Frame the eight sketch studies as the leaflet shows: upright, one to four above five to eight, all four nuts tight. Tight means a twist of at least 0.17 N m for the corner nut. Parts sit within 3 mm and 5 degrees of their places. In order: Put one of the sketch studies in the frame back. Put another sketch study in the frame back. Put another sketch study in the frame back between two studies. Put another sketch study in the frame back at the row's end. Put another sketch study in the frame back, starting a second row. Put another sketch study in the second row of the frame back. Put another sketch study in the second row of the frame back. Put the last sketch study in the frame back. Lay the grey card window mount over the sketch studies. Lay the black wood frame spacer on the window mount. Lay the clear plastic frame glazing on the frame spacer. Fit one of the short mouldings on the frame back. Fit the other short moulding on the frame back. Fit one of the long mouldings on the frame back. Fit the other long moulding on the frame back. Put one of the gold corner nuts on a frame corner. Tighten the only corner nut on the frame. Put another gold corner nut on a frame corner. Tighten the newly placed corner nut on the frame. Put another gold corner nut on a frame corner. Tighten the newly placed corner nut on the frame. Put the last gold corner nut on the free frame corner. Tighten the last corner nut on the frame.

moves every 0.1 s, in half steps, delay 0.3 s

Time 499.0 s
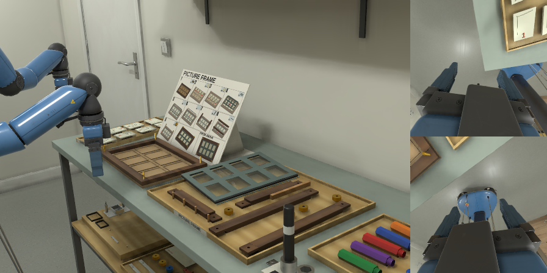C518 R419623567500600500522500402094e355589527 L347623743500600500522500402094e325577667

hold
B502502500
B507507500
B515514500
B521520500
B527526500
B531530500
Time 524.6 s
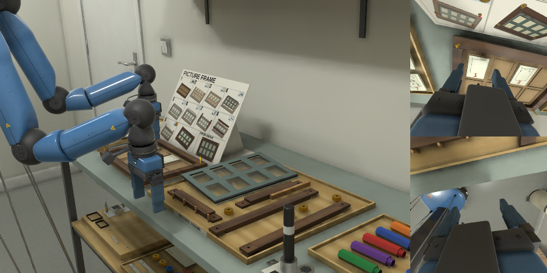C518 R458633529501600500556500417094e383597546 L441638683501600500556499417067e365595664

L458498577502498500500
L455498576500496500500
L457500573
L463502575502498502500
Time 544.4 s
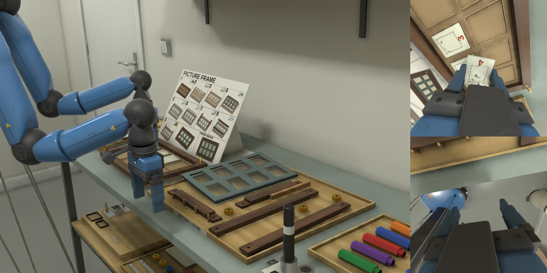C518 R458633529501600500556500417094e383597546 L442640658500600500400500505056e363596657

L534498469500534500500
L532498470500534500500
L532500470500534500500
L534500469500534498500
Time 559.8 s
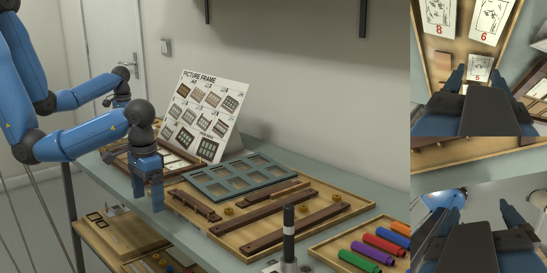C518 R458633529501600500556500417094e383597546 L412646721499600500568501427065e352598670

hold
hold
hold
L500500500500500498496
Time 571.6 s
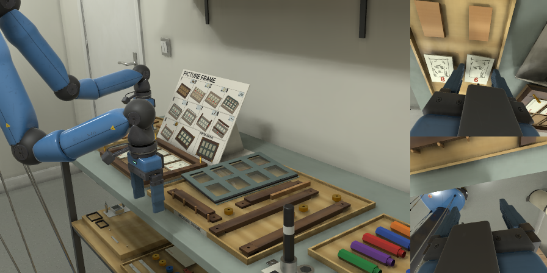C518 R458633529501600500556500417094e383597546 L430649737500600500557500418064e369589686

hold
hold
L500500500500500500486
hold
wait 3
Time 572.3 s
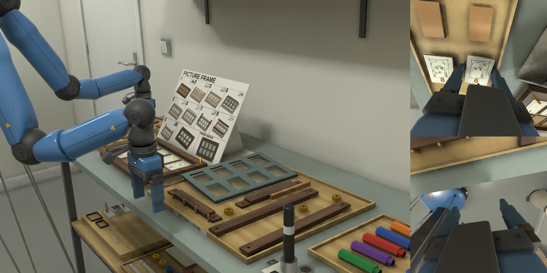C518 R458633529501600500556500417094e383597546 L430649738500600500558500418064e370589686

hold
L500500500500500500493
L500500500500500500504
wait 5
L500480500
L500460496
L494458476
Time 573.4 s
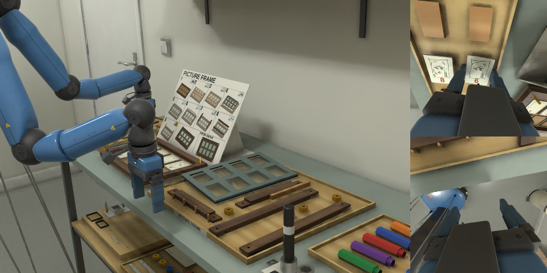C518 R458633529501600500556500417094e383597546 L430649737500600500558500418055e370589686

L488466453
L485480435500502500500
L482494425
L478502421
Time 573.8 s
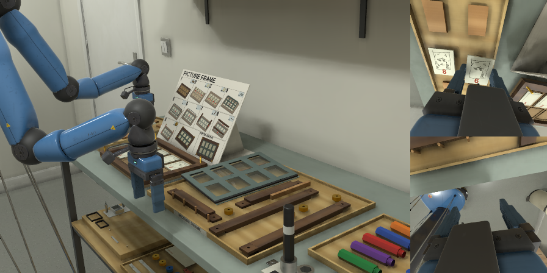C518 R458633529501600500556500417094e383597546 L429641734500600500558500418055e369590684

L476502422498502500500
L476502422
L480500421
L486498419500502500500
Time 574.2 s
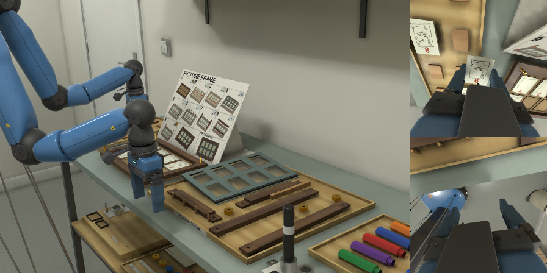C518 R458633528501600500556500417094e383597546 L425640717500600500557500418055e361595675

L494498418
L506498419
L518498420498502500500
L520502420
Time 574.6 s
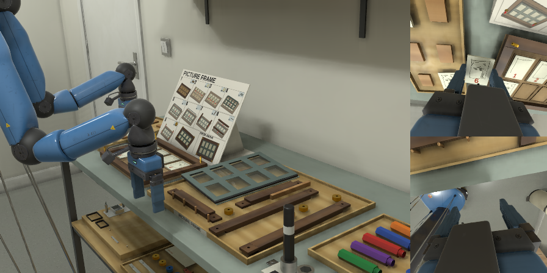C518 R458633529501600500556500417094e383597546 L421640699500600500556500417055e352598666

L520502418
L518500420
L516500421498502500500
L516500423
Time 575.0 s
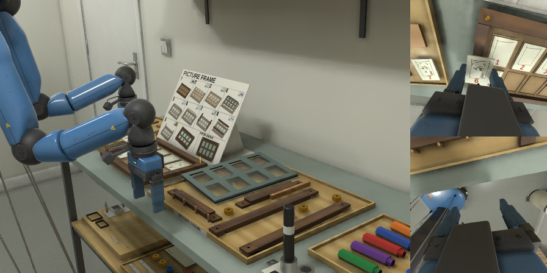C518 R458633529501600500556500417094e383597546 L424640681500600500555500416055e349599661

L518502424
L518510424500502498500
L517518431
L509524457
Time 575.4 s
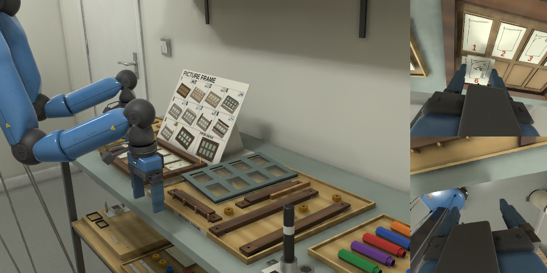C518 R458633529501600500556500417094e383597546 L428640664499600500554500416055e350599659

L501528484498500500500
L498518498
L498506500
hold
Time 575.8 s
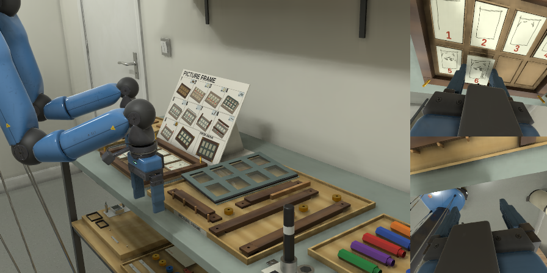C518 R458633528501600500556500417094e383597546 L430644651500600500553500415055e352599656

L500500500
hold
L500500502
L500502502
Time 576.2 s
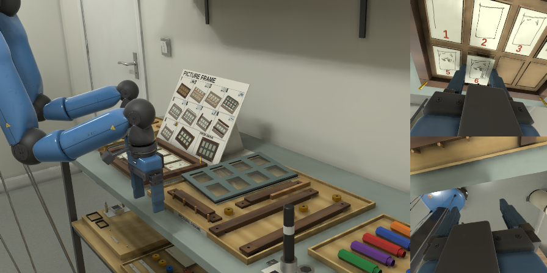C518 R458633529501600500556500417094e383597546 L430646651500600500553500415055e351599656

L498506502500502500500
L498508502
L498508500
L498508498
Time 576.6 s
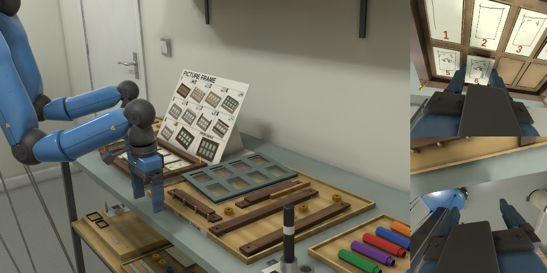C518 R458633529501600500556500417094e383597546 L430647652500600500553500415055e351599656

L498508500
L500506500
L500504500
L502504500
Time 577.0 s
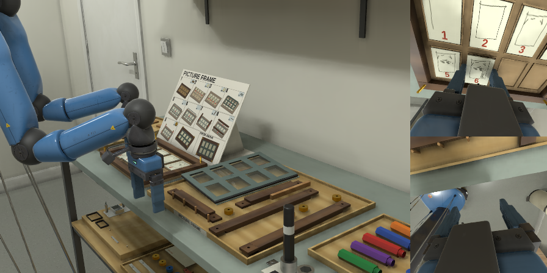C518 R458633529501600500556500417094e383597546 L430649652500600500553500415055e351599656

L500500500
hold
hold
hold
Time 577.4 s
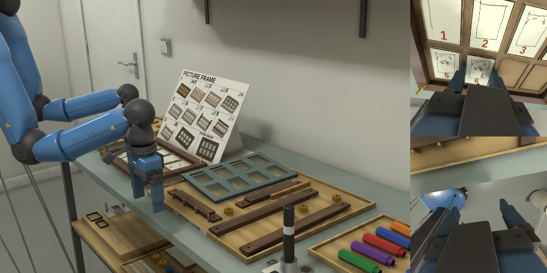C518 R458633529501600500556500417094e383597546 L430649652500600500553500415055e351599656

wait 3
L502500498
L502498498
L502498498
hold
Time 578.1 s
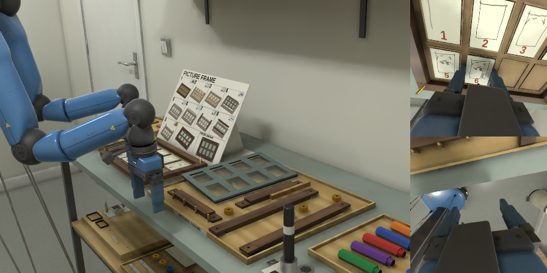C518 R458633529501600500556500417094e383597546 L430649652500600500553500415055e351599656

hold
hold
L500500502500500500514
L500500500500500500505
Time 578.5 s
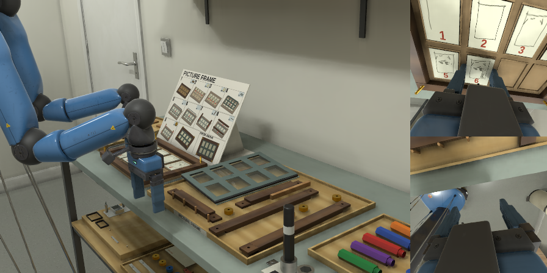C518 R458633529501600500556500417094e383597546 L430649651500600500553500415055e351599656

hold
hold
hold
hold
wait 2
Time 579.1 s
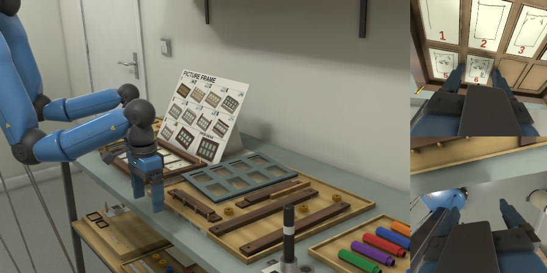C518 R458633529501600500556500417094e383597546 L430649651500600500553500415061e351599656

L498478504
L497458508500498500504
L488452525500496500500
L473458546500494500500
L461474563500492500500
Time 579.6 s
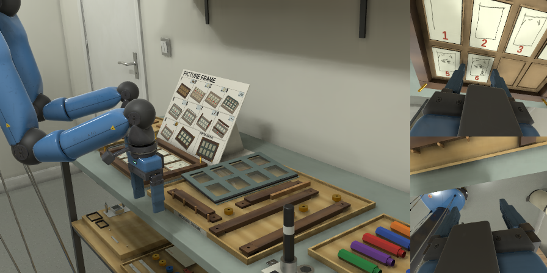C518 R458633529501600500556500417094e383597546 L430646652500600500553500415060e351599656

L453490572500492500500
L451498574502492502500
L451498574502492502500
L451500574500490500500
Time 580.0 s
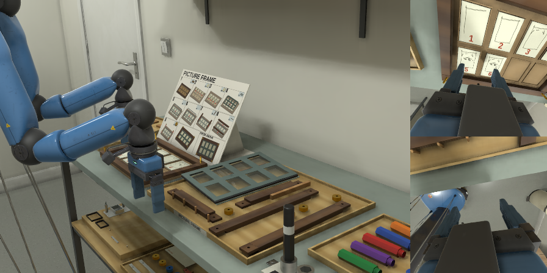C518 R458633529501600500556500417094e383597546 L424638663501600499557499418064e347599658

L451502576500490500500
L453502576502492500500
L455500574502492500500
L453502574502490502500
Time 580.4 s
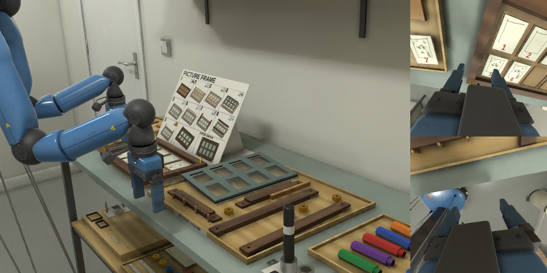C518 R458633529501600500556500417094e383597546 L413638680500600499563499422064e340600658

L449506572502490502500
L447512572502492502500
L451518568502492500500
L469528542
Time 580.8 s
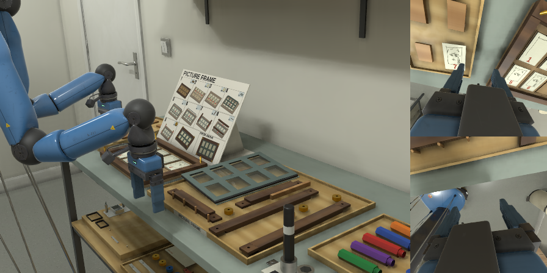C518 R458633529501600500556500417094e383597546 L403639696500600499568499427064e336600657

L487534515
L496522502
hold
hold
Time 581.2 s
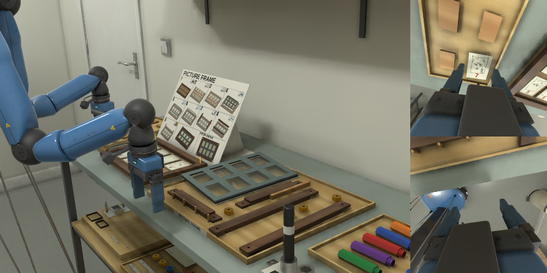C518 R458633529501600500556500417094e383597546 L394644708501600499571499430064e335600656

hold
L502502500
L502504498
L500506496
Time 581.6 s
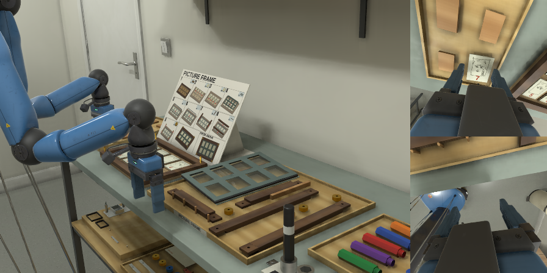C518 R458633528501600500556500417094e383597546 L394645708500600500571500430064e334600656

L500508496
L500510498
L500508500
L500506500
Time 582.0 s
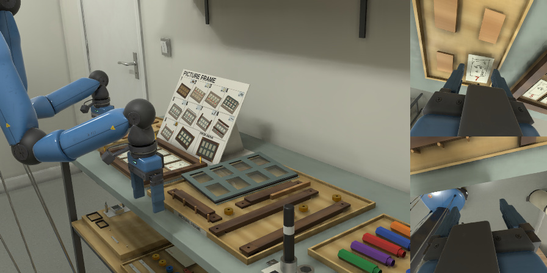C518 R458633529501600500556500417094e383597546 L394647707500600500571500430064e334600656

hold
L500502500
hold
hold
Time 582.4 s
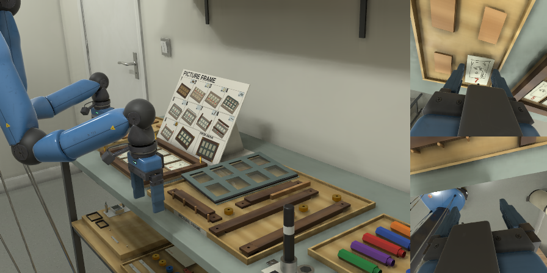C518 R458633529501600500556500417094e383597546 L394648707500600500571500430064e334600655

hold
L500498500500500500486
hold
hold
L500500500
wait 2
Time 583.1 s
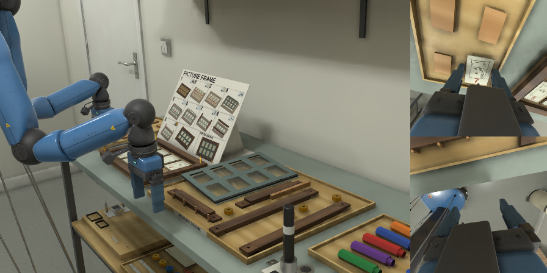C518 R458633529501600500556500417094e383597546 L394648707500600500571500430064e334600655

hold
L500500500500500500493
L500500500500500500504
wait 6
L500478500
L504458498
L516458479498502502500
L531466458498504502500
